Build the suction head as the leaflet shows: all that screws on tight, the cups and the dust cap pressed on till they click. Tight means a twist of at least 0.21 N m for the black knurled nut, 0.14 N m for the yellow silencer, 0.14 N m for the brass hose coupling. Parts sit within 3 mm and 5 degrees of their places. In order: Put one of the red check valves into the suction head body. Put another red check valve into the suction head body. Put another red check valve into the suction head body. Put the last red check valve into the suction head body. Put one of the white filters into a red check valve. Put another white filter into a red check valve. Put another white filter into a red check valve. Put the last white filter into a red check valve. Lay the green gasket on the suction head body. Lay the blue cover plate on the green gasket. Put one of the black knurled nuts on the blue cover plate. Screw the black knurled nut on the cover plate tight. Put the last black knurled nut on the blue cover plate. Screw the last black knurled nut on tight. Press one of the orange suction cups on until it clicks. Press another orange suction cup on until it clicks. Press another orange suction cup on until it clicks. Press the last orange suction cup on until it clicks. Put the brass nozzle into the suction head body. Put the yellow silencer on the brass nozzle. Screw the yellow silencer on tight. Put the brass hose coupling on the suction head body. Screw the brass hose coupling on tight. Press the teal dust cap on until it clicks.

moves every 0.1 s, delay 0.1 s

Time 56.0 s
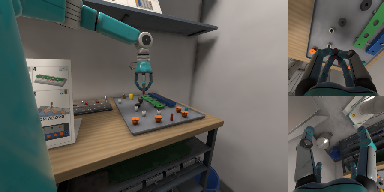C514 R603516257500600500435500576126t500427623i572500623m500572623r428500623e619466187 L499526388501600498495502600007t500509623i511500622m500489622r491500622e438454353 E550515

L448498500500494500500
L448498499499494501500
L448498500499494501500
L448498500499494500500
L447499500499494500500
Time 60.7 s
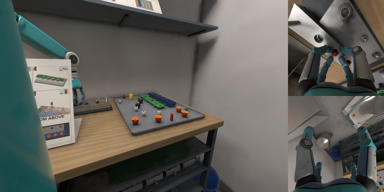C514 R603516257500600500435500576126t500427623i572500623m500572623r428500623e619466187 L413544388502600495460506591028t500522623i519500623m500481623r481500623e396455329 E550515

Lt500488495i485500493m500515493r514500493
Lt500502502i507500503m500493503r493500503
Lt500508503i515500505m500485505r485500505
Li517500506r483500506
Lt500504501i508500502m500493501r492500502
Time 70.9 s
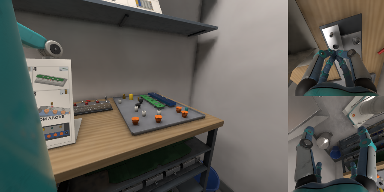C514 R603516257500600500435500576126t500427623i572500623m500572623r428500623e619466187 L400535381499600502419498559002t500508621i507500621m500493621r493500621e386455314 E550515

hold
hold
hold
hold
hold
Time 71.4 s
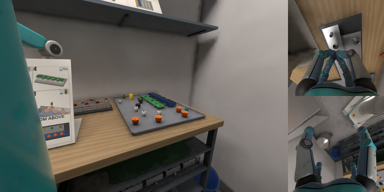C514 R603516257500600500435500576126t500427623i572500623m500572623r428500623e619466187 L400535381499600502419498559001t500507621i506500620m500493621r494500620e386455314 E550515

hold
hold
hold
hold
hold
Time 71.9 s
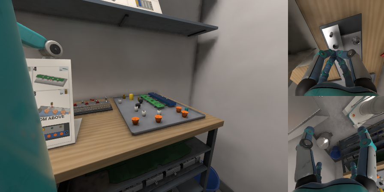C514 R603516257500600500435500576126t500427623i572500623m500572623r428500623e619466187 L400535381499600502419498559001t500507621i506500620m500493621r494500620e386455314 E550515

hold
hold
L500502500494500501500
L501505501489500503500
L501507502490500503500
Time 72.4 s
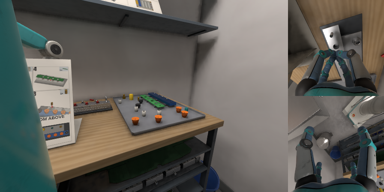C514 R603516257500600500435500576126t500427623i572500623m500572623r428500623e619466187 L400535381498600498419499559001t500507621i506500620m500493621r494500620e387455316 E550515

L500508501494500501500
L499509499
L499510499
L500511499
L500510500
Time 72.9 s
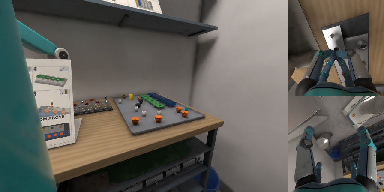C514 R603516257500600500435500576126t500427623i572500623m500572623r428500623e619466187 L401541381496599488419503559001t500507621i506500620m500493621r494500620e392455324 E550515

L500505500
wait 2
Lm500512493
Lt500498498i494500496m500506495r505500496
Lt500506501i505500501m500496500r495500501
Lt500511502i513500502m500488502r488500502
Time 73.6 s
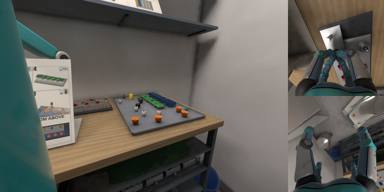C514 R603516257500600500435500576126t500427623i572500623m500572623r428500623e619466186 L401544381496599488419503559002t500508621i506500621m500493621r493500620e393455325 E550515

Lt500511503i513500503m500488503r488500503
Lt500507501m500491502
hold
Lt500501500
hold
Lr499500500
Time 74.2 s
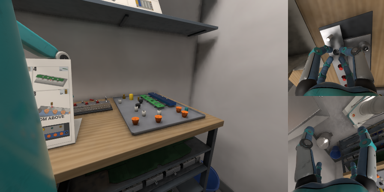C514 R603516257500600500435500576126t500427623i572500623m500572623r428500623e619466186 L401544381496599488419503559026t500520623i520500623m500480623r481500623e393455325 E550515

L500498499
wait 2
L499498500
hold
L500497500
L500490499
L499483499500500501500
L499475501503504503500e491501488
L500470503507508506500
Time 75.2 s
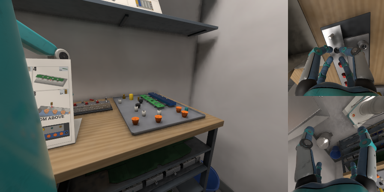C514 R603516257500600500435500576126t500427623i572500623m500572623r428500623e619466186 L401540381495599488419503559026t500520623i520500623m500480623r480500623e391455323 E550515

L501469508508511508500
L502472512508511508500
L503481514506509506500
L503490513504506505500
L502495508502503503500
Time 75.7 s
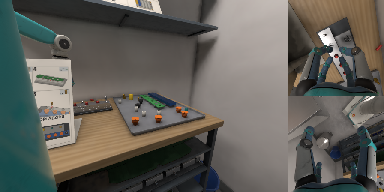C514 R603516257500600500435500576126t500427623i572500623m500572623r428500623e619466187 L401526386482598503432485572026t500520623i520500623m500480623r480500623e389454318 E550515

L501498502
hold
hold
B501500500
B510500500
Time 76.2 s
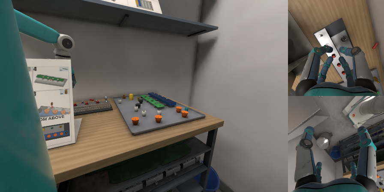C514 R603516257500600500435500576126t500427623i572500623m500572623r428500623e619466187 L402526389480598505434482573026t500520623i520500623m500480623r480500623e390454320 E550515

B524500500
B534500499
B535500499
B526500499
B512500499
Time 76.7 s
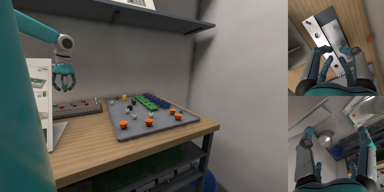C515 R603517257499600500435500576126t500427623i572500623m500572623r428500623e617466185 L402526389479598505434482573026t500520623i520500623m500480623r480500623e387453318 E550515

hold
hold
hold
hold
hold
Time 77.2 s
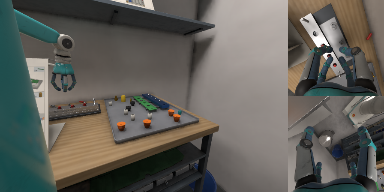C514 R603516257500600500435500576126t500427623i572500623m500572623r428500623e619466186 L402526389480598505434482573026t500520623i520500623m500480623r480500623e389454320 E550515

hold
hold
hold
R500499500 L503499508502503503500
L505499516504506505500
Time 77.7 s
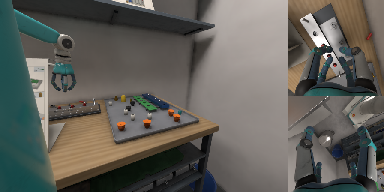C514 R603516257500600500435500576126t500427623i572500623m500572623r428500623e619466186 L402526389479598506435482573026t500520623i520500623m500480623r480500623e389454320 E550515

L508499522505509507500
L510499526506511509500
L511498528507511511500
L510498528507510511500t500502500i502500500m500498500r498500500
L508499528506510511500
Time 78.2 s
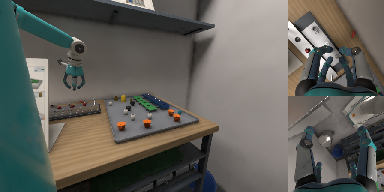C514 R603516257500600500435500576126t500427623i572500623m500572623r428500623e619466187 L407526403466592521453464581026t500520623i520500623m500480623r480500623e396453328 E550515

L505499529505510511500t500503500i504500500m500496500r496500500
L501500529505510512500
L496502529505510512500
L492507526505510512500t500501500
L489514522505509513500
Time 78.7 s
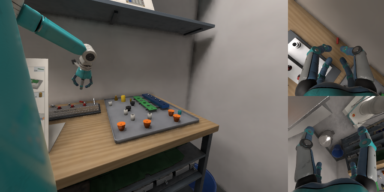C514 R603516257500600500435500576126t500427623i572500623m500572623r428500623e619466187 L407527420452580536479449584033t500523623i524500624m500476623r476500623e405455338 E550515

L488520518504509513500
L489524514504508513500
L491527509504508514500
L494528505503507514500
L497523502502506511500e516513511
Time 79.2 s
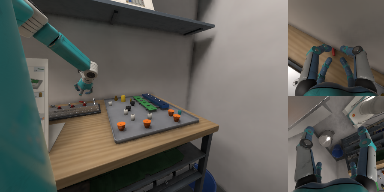C514 R603516257500600500435500576126t500427623i572500623m500572623r428500623e619466186 L401539428440563550507442581034t500524623i524500624m500476623r476500623e414461345 E550515

L498515500502504507500
L499506500501502503500
L499501499
hold
hold
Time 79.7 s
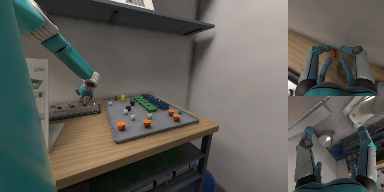C514 R603516257500600500435500576126t500427623i572500623m500572623r428500623e619466187 L400546429438556554517442579034t500524623i524500624m500476623r476500623e419466349 E550515

hold
hold
L497501501t500498499i497500499m500503499r502500499
L495505502t500495498i492500497m500508497r508500497
L493507502t500495500i494500500m500505500r505500500
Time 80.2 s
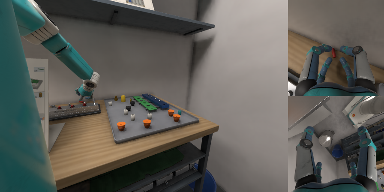C514 R603516257500600500435500576126t500427623i572500623m500572623r428500623e619466187 L400546429438556554517442579032t500523623i523500623m500477623r477500623e419466349 E550515

L493507502t500493501m500503501r507500501
L493506501500499500500t500497501i497500501m500502501r502500501
L495505501t500496500i495500500m500504500r504500500
L497505501t500497500m500505500r504500500
L499504500t500497499i496500498m500504498r505500498
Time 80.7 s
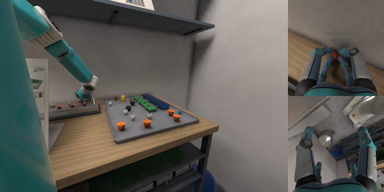C514 R603516257500600500435500576126t500427623i572500623m500572623r428500623e619466187 L397551430437556554516442580019t500516623i515500623m500484623r484500623e421469350 E550515

L500503499t500498500i498500500m500503500r502500500
L499503499t500497499i495500498m500505498r504500498
Lt500500501i500500501m500500501r500500501
Lt500497498i496500498m500504498r504500498
Lt500501500i502500501m500500501r499500501
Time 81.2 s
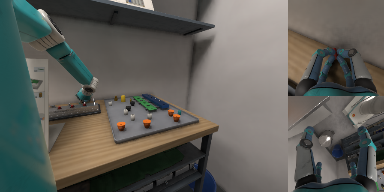C514 R603516257500600500435500576126t500427623i572500623m500572623r428500623e619466187 L396552430437556554516442580012t500513623i511500622m500487623r488500622e421471351 E550515

Lr498500502
Lt500502501
L501500500r497500502
L504500498
L506501496r497500501
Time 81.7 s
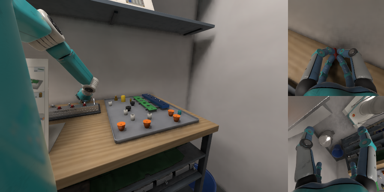C514 R603516257500600500435500576126t500427623i572500623m500572623r428500623e619466187 L397552430437556554516442580013t500513623i513500623m500487623r488500623e421471351 E550515

L508501495r497500501
L509500495500500500500r497500501
R499498500 L508498495r499500500
L507498495r501500499
L507498496
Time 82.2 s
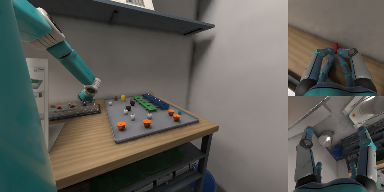C514 R603516257500600500435500576126t500427623i572500623m500572623r428500623e619466187 L401553428437556554516441579013t500513623i513500623m500487624r485500624e422470351 E550515

L505498497
L502498498
hold
hold
L496498501498505498500t500504500i504500500m500496499r497500500
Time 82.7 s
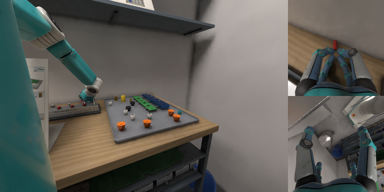C514 R603516257500600500435500576126t500427623i572500623m500572623r428500623e619466187 L403553427437556554516441579013t500513623i513500623m500487624r486500623e422470351 E550515

L492497504496509496500t500505500i505500500r496500500
L489496504496511496500t500508500i509500500m500492500r492500500
L489496505496511496500
L491498506497508497500
L492499506499505498500
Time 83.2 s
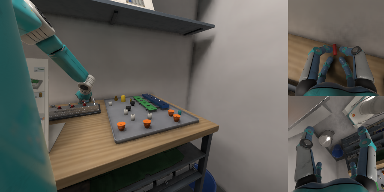C514 R603516257500600500435500576126t500427623i572500623m500572623r428500623e619466187 L399552429450563559526446580028t500521623i521500623m500480623r479500623e416467348 E550515

L493501505
L494501503
L498502501
L499502500m500498500
Lr499500501
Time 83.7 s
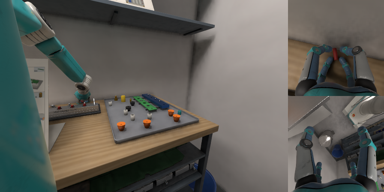C514 R603516257500600500435500576126t500427623i572500623m500572623r428500623e619466187 L397553431453564561527445579029t500522623i522500623m500480623r479500622e416468348 E550515

Lm500497501
Lm500496501r498500501
Lr497500501
Lt500496500i496500500m500501501r502500501
Lm500502501r503500501
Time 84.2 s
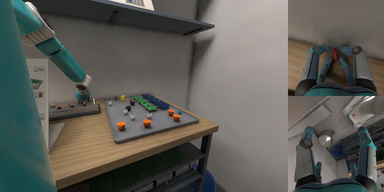C514 R603516257500600500435500576126t500427623i572500623m500572623r428500623e619466187 L397553431453564560527445579028t500522623i522500623m500480622r480500622e416468348 E550515

L500500500t500496500i496500500m500503501r504500500
Lt500496500i495500500m500503501r505500500
Lt500496500i495500500m500503500
L499499500t500499499i498500499m500502499r502500499
Lt500498498i496500497m500505497r506500497
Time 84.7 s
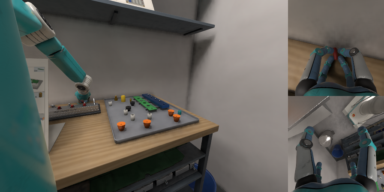C514 R603516257500600500435500576126t500427623i572500623m500572623r428500623e619466187 L397554431453564560527446579018t500515623i516500623m500484623r484500624e416468348 E550515

Lm500505497
Lt500497499i496500498m500507497r507500497
Lm500506498
Li498500500
L500497499
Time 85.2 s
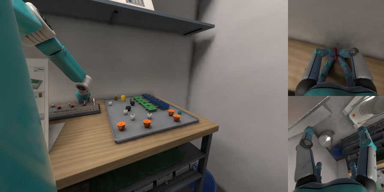C514 R603516257500600500435500576126t500427623i572500623m500572623r428500623e619466187 L397554431453564560527446579014t500512621i511500620m500485622r485500623e416468348 E550515

L501494498
L503490497
L504485496
L505481494
L506479493
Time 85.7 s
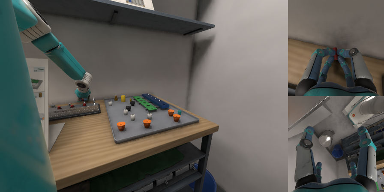C514 R603516257500600500435500576126t500427623i572500623m500572623r428500623e619466187 L398549430453564560527446579013t500512621i511500620m500485622r485500623e414465346 E550515

L505481494
L504485496
L502492498
L500496499
L499498499
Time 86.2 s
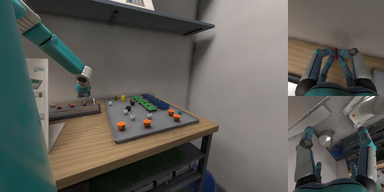C514 R603516257500600500435500576126t500427623i572500623m500572623r428500623e619466187 L401543428453564560527446579013t500512621i511500620m500485622r485500623e410460343 E550515

hold
L500497499
L501488499500498496500
L503478498501497491500
L508470495501496488500
L515466492500494485500
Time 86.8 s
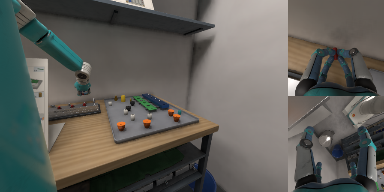C514 R603516257500600500435500576126t500427623i572500623m500572623r428500623e619466187 L401538427455567560522444580013t500512621i511500620m500485622r485500623e407458340 E550515

L524469490500493484500
L531477488500493484500
L534487488500493484500
L536495488499493484500
L538498488499492484500
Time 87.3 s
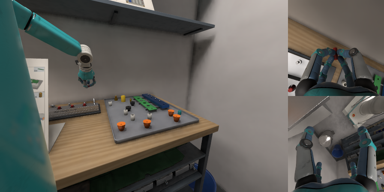C514 R603516257500600500435500576126t500427623i572500623m500572623r428500623e619466187 L416526422470578555494441580013t500512621i511500620m500485622r485500623e401454334 E550515

L539498488498492484500
L538498488498492484500
L538498489498492484500
L538498489497492484500
L538498488497491485500
